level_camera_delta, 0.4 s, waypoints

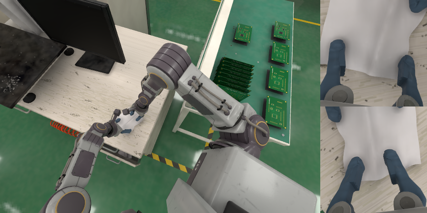R -134 652 200, -44 87 -23, -72 -19 66, 27. L -196 667 149, 32 88 34, 74 0 -68, 72. Base. Camera 682, 0 93 36, 100 0 0

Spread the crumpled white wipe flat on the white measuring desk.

R508507492492500492498 L500501500 B500500500
